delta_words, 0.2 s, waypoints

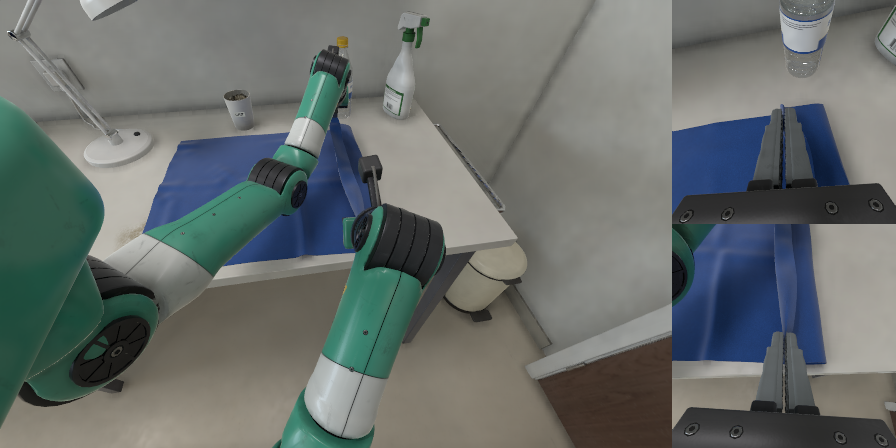R 46 367 306, -4 72 70, 100 0 6, 2. L -15 368 710, -2 69 72, 100 0 3, 2. Base. Head 80 50. Camera 553, 0 77 64, 100 0 0

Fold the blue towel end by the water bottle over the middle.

R right 0 close 1 L right 0 close 2 B446503498
